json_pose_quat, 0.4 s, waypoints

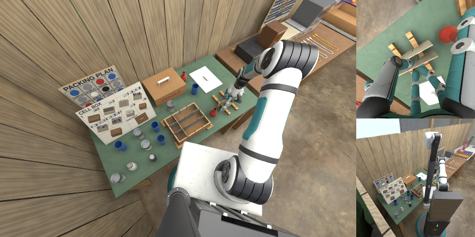R 627 -37 134, 0 0 -100, 62 78 0, 18, tips 0 -17 146, 113 -37 129, 10 14 147, -10 14 146, -111 -36 131. Base. Camera 3 201 965, 41 10 -90, 24 -97 0
{"arm": {"position": [0.627, -0.037, 0.134], "rotation": [0.002, -0.330, -0.944, -0.001], "gripper": 0.018, "thumb": [0.000, -0.017, 0.146], "index": [0.113, -0.037, 0.129], "middle": [0.010, 0.014, 0.147], "ring": [-0.010, 0.014, 0.146], "little": [-0.111, -0.036, 0.131]}, "base": [0.000, 0.000, 0.000]}

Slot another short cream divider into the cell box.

{"arm": {"position": [0.655, -0.067, 0.098], "rotation": [0.000, -0.369, -0.929, 0.000], "index": [0.113, -0.036, 0.129], "ring": [-0.011, 0.014, 0.147], "little": [-0.113, -0.036, 0.129]}}
